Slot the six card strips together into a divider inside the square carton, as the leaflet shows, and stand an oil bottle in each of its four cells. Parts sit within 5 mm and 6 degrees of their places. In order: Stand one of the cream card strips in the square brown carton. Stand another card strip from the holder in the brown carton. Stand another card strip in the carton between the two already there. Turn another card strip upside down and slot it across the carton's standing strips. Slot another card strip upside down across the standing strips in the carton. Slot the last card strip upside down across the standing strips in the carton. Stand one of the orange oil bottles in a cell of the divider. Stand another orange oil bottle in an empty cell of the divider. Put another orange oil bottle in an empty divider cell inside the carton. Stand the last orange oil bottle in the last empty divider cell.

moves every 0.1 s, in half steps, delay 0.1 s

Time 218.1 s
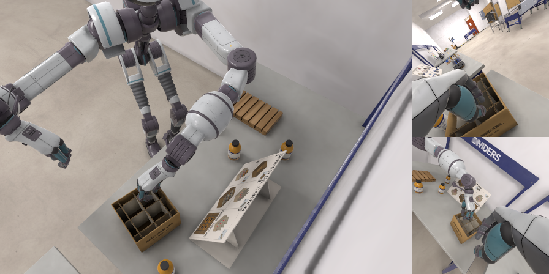C555 R383709372500600500592500462014t522541653i534575655m509575655e307726447 L452767370493600497581508558008t522452653i530423655m506423654e538707479

L500508500
L500508500
L500508500
L500508500
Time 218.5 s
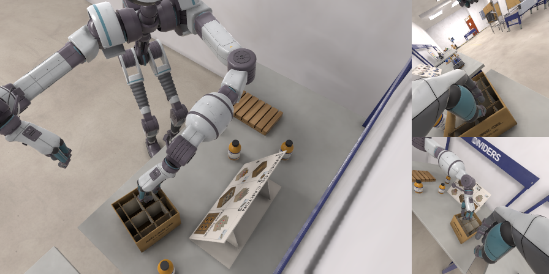C555 R383709372500600500592500462014t522541653i534575655m509575655e307726447 L452769370493600497581508558008t522452653i530423655m506423654e538708478

hold
hold
hold
hold
L500488500
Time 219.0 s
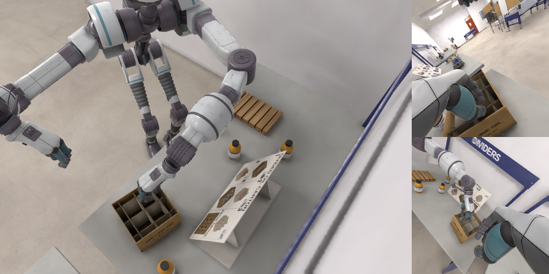C555 R383709372500600500592500462014t522541653i534575655m509575655e307726447 L452770370493600497581508558008t522452653i530423655m506423654e538709478

L500476500
L500480500
hold
hold
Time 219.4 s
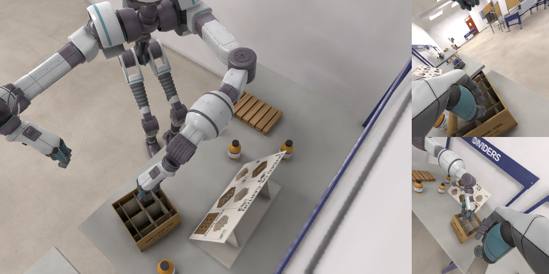C555 R383709372500600500592500462014t522541653i534575655m509575655e307726447 L452766370493600497581508558008t522452653i530423655m506423654e538707479

L500500500
L500498500
L500486500
L500474500
L500462500e500474502
L500458500e498470500
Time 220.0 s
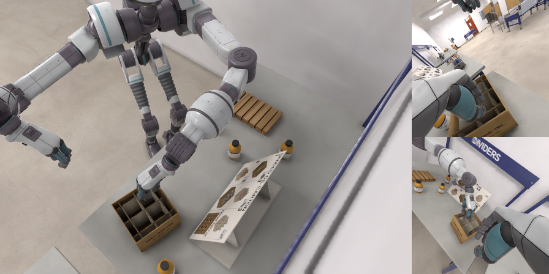C555 R383709371500600500592500462014t522541653i534575655m509575655e307726447 L452764370493600497581508558008t522452653i530423655m506423654e539706479

L500460500
L500472500
L500484500
hold
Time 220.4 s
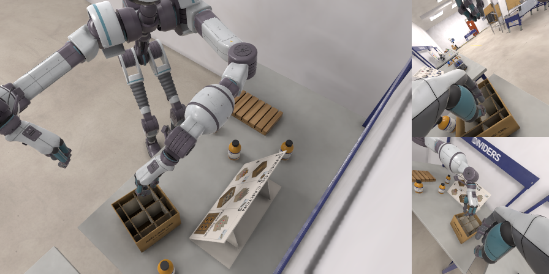C555 R383709372500600500592500462014t522541653i534575655m509575655e307726447 L452756370493600497581508558008t522452653i530423655m506423654e538701479

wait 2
Lt500502501i500497501
Lt499515503i498485503m500507495
Lt500532504i496471503m501522472
Lt500548501i493458499m502524451
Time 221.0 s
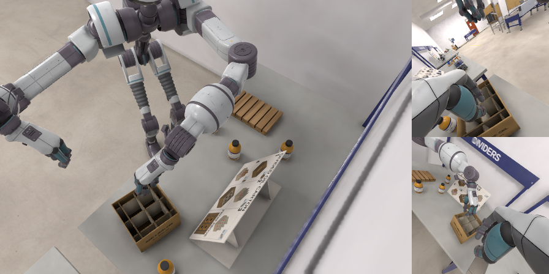C555 R383709372500600500592500462014t522541653i534575655m509575655e307726447 L452755370493600497581508558013t521455654i530418656m506424653e538701479

Lt501543498i493467497m502512452
Lt500533495i495479496m501502471
Lt500518496i498490497m500501488
Lm500501493
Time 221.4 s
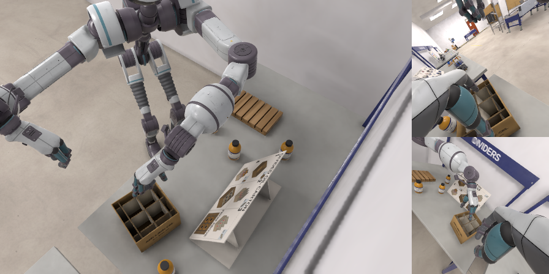C555 R383709372500600500592500462014t522541653i534575655m509575655e307726447 L452755370493600497581508558073t522505654i522377655m508445600e538701479

Lm500500495
hold
Rt499498501i500503501m500499499
Rt499487503i499516503m499492493
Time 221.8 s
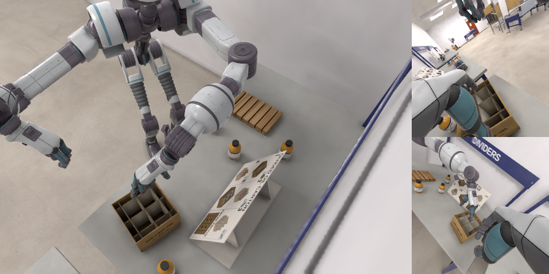C555 R383709372500600500592500462014t522541653i534575655m509575655e307726447 L452755370493600497581508558085t522514652i522371653m508446593e538701479

Rt499468503i496534503m498478471
Rt500455499i493543499m499479452
Rt501460497i489538495m500489451
Rt501473496i493523495m501499471
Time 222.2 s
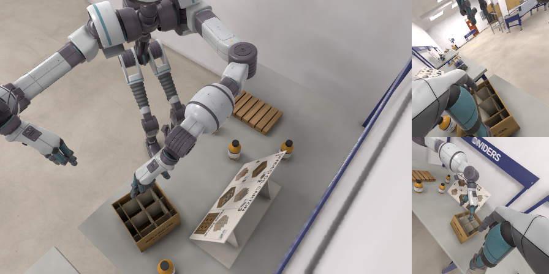C555 R383709372500600500592500462057t521505656i529614657m507552616e307726447 L452755370493600497581508558085t522514652i522371653m508446593e538701479

Ri495510497m501500489
Rm501501494
hold
Rt500507501i499496501 L511496505t500492502i500503501
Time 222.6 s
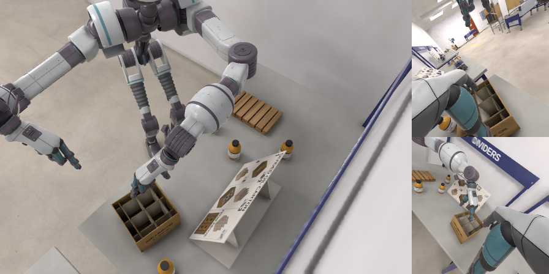C555 R383709372500600500592500462084t522487652i522629653m508554595e307726447 L452755370493600497581508558085t522514652i522371653m508446593e538701479

Rt499511501i499493502 L530490512t500488502i500506502
Rt500513501i500490502 L556482523t500486501i500509501e544484528
Rt500512500i500489501 L577474532500500498500t500488500i500510501
R509504495t500511500i500489500 L592470538t499491500i499510500
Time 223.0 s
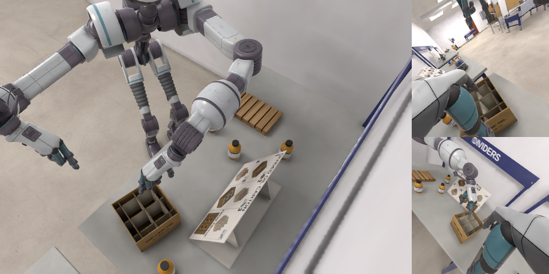C555 R383709371500600500592500462066t522500653i522618655m509555593e307726447 L462752374494600496581507558065t522499654i522381655m508446593e547698485

R522512483500502500500t500511500i500490499 L597472543502500500500t499491500i499510500e568490551
R542526466500504500500t500511500i500491500 L599476543t500490500i500511500e566488556
R560538453500506500500t500512500i500490500 L600476541502500500500t500489500i500511500
R569546446500506502500t500511500i500490500 L603482542504500497500t500490500i500511500
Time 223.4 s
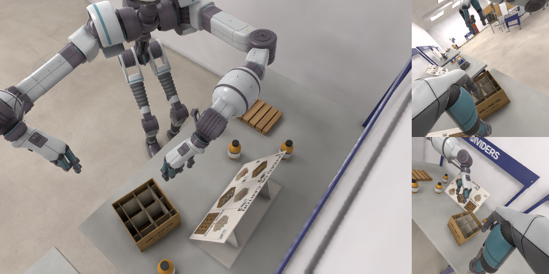C555 R389712367500600500592500460049t522512653i522607655m509555593e310728444 L480746382494600496581507559050t521489654i521392655m508446593e558697493

R575546441500506502500t500510500i500489500 L603484542t500491500i500511500e554498555
R577546441498506500500t500509500i500489500 L601488543t500492500i500511500e553498559
R577546441498508498500t500497500i500498500 L601490545t500492500i501510500e551502560
R575546441498508498500t500502499i500495499m500500499e560514469 L601492545502502498500t500498500i500505500e546504558
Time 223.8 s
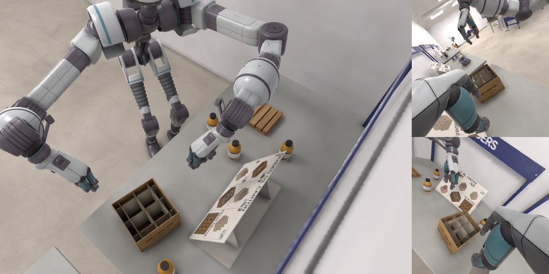C555 R405722354500600501590501456030t522524653i522594655m509555593e324733435 L502743391495600497581506559032t521479654i521405655m508446593e571697506

R575548441498506500500t500499500i500498500m500499500 L601496545t500497500i500504500e542504559
R575546441496506501500t500504500i500495500m500500501 L603498542504500497500t500501500e538504557
R577550441498506500500t500504500m500500501 L603504544t501494499i501507499m500500498e536512556
R576548439498508500500t500505500i500496500m500500499 L603500542t500499500i500501500m500499500e534510556
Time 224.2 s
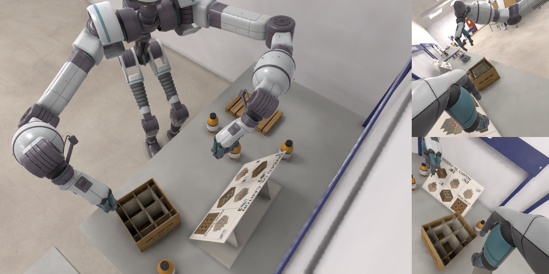C555 R420732341500600501587501451029t522524653i522591655m509554593e338736428 L524743401496600498581504558027t521476654i522410655m508446593e581698519

R576546439496508501500t500511498i501490498m500500496e573506476 L603500542502500498500t500498500e530504554
R577548441496506501500t500501500i500499500m499500500 L601502545e527508553
R577542441496506499500m500500501 L601502543e523504549
R575552441498508500500e580502483 L601518545e520512546
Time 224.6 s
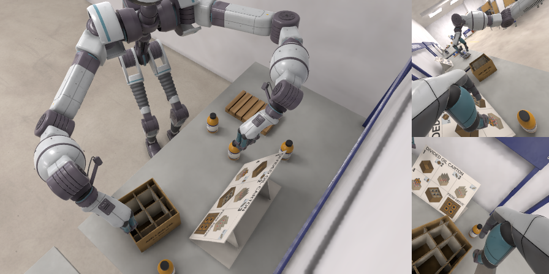C555 R437742328499600501585501447019t522531652i523586654m508554591e355737423 L546743410497600498581503558025t521474653i522410655m508445593e588699531

R576546439498508500500e584498482 L600516541502500498500e518510544
R577556441498506500500e589498484 L599532543e518520540
R578542437496506499500 L596526539502500498500e515514536
R573546444496508501500 L595536542e513514533
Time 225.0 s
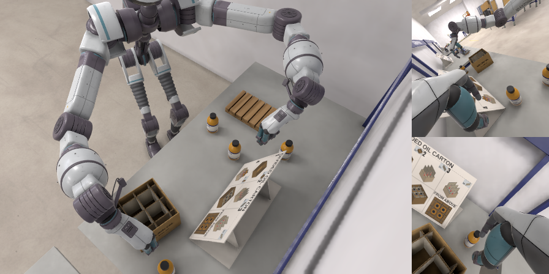C555 R453752315500600502582501443024t521527653i522589655m509554592e374735419 L568747419498600499581502558025t521473653i522410655m508445593e592703541

R569546446496508501500 L593542542502500498500e511518533
R557542456 L590542540e510518529
R533544475 L586548539502500498500e508520525
R511534488498502500500 L569544529e506518513
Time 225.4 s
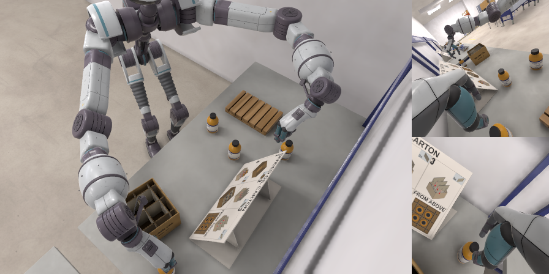C555 R466762305500600501580501440024t522527653i522589655m509554592e395728417 L588757428499600499581501558025t521473653i522410655m508445593e595707549

R501512494 L536536515
L513530508502500498500
L504512501
hold
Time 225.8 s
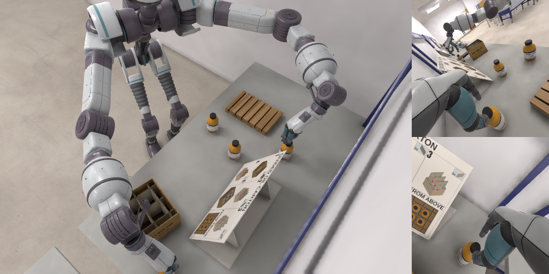C555 R467765304500600501580501439024t522527653i522589655m509554592e397729417 L595764431500600500581500558025t521473653i522410655m508445593e596710551

hold
hold
hold
R500514498
R499526496
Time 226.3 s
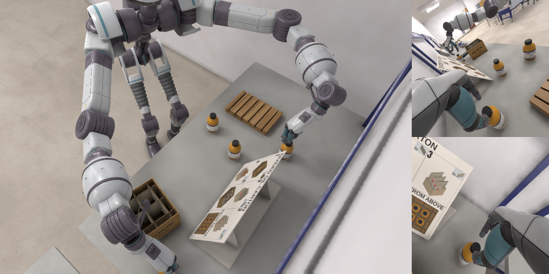C555 R467765304500600500580501439024t522527653i522589655m509554592e397729417 L595764431500600500581500558025t521473653i522410655m508445593e596710551

R499532496
R502526498
R502524500
R500522500
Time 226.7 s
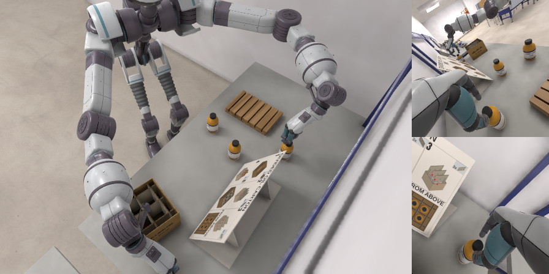C555 R467771303500600501580501439024t522527653i522589655m509554592e398731418 L595764431500600500581500558025t521473653i522410655m508445593e596710551

R500514500
R500506500
hold
hold
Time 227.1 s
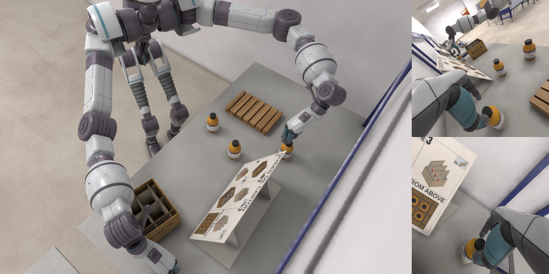C555 R467774303500600500580501439024t522527653i522589655m509554592e398733418 L595764431500600500581500558025t521473653i522410655m508445593e596710551

Rt500503500i500497500
Rt500504500i501495500
Rt500504500
Rt500504500i501495500
Ri500496500
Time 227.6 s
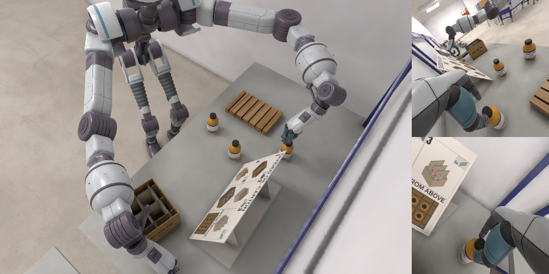C555 R467774303500600500580501439018t522531653i523585655m509554592e398733418 L595764431500600500581500558025t521473653i522410655m508445593e596710551

Rt500503500i500496500
Rt500503500i500496500
Rt500499500i501495500
Rt500502499i500497499
Rt500511498i501490497m500500497
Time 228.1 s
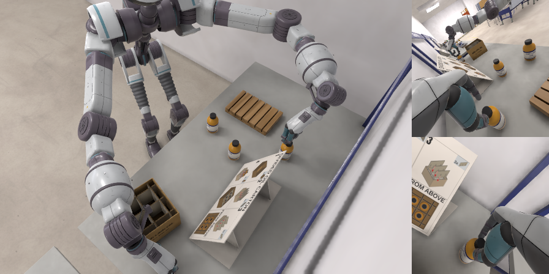C555 R467773303500600500580501439014t522533653i523580655m509554592e398733418 L595764431500600500581500558025t521473653i522410655m508445593e596710551

Rt501520495i502484495m500499496
Rt502522494i503482494
Ri503481494m500500496
Ri503480494m500500496
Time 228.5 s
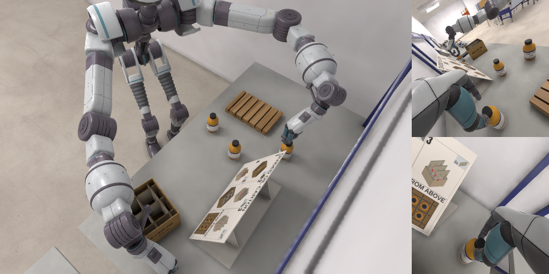C555 R467774303500600500580501439011t521535653i523579654m509553589e398733418 L595764431500600500581500558025t521473653i522410655m508445593e596710551

Rm500500496
Rm500500496
hold
Rt503520495m500500497
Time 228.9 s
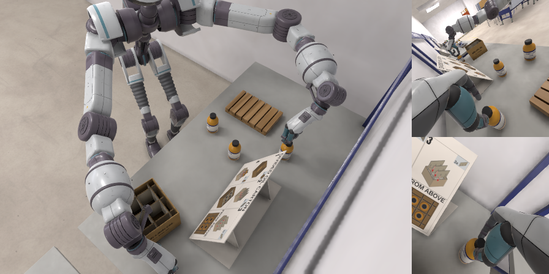C555 R467774303500600500580500439011t521535653i523579655m509554584e398733418 L595764431500600500581500558025t521473653i522410655m508445593e596710551

Rt504520495
hold
hold
hold
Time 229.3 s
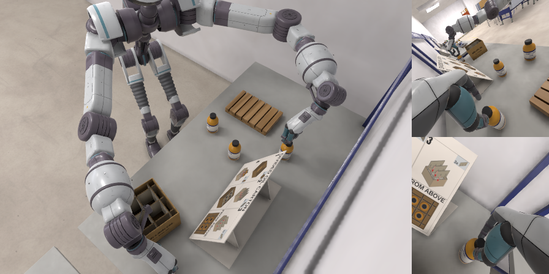C555 R467774303500600500580500439011t522535653i523579655m509554582e398733418 L595764431500600500581500558025t521473653i522410655m508445593e596710551

Rt502520494
hold
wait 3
R500480500
R500458502
